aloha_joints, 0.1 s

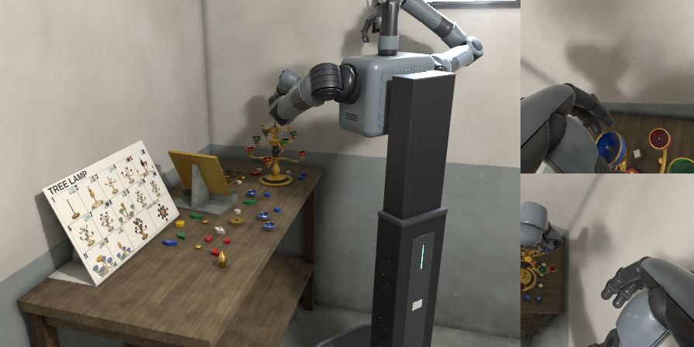R joints 26 94 28 128 104 -97 40, 422 -291 643, 0 1 -100, 99 16 1, 58, tips 17 10 123, 27 84 124, 6 84 124, -13 40 66. L joints 59 11 -44 66 20 -73 48, 727 -18 297, 3 1 -100, -100 7 -3, 57, tips 16 -10 123, 27 -83 124, 6 -84 125, -13 -41 62. Torso joints 829. Base. Camera -1132 1182 810, 81 -48 -34, -51 -86 -2
[1.027, 0.199, -0.771, 1.144, 0.354, -1.270, 0.833, 0.59, 0.016, -0.010, 0.123, 0.027, -0.083, 0.124, 0.006, -0.084, 0.125, -0.013, -0.041, 0.062, 0.446, 1.639, 0.480, 2.228, 1.817, -1.696, 0.702, 0.60, 0.017, 0.010, 0.123, 0.027, 0.084, 0.124, 0.006, 0.084, 0.124, -0.013, 0.040, 0.066, 0.829, 0.000, 0.000, 0.000]

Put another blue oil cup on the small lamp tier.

[1.036, 0.202, -0.763, 1.153, 0.360, -1.286, 0.827, 0.61, 0.016, -0.009, 0.123, 0.027, -0.084, 0.124, 0.006, -0.084, 0.125, -0.013, -0.041, 0.066, 0.446, 1.639, 0.481, 2.229, 1.817, -1.697, 0.702, 0.60, 0.017, 0.010, 0.123, 0.027, 0.083, 0.124, 0.006, 0.084, 0.124, -0.013, 0.040, 0.066, 0.829, 0.000, 0.000, 0.000]
